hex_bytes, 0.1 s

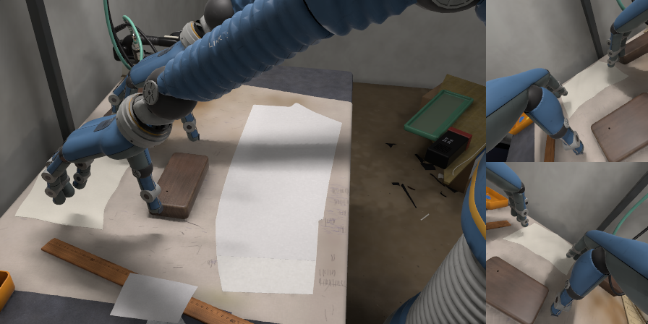R -205 617 966, -7 100 -5, -99 -7 11, 147, tips 27 -13 198, 37 156 202, 7 163 200, -22 164 194. L -257 612 728, -7 100 6, 96 9 -28, 147, tips 27 13 198, 37 -156 202, 7 -163 200, -22 -164 194. Camera 1497, 0 60 80, 100 0 0

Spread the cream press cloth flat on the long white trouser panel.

81288286083C7EE8000B880080080080080080080080080080080080080678E86D7C18077FF0B5800800800800800800800800800800800800
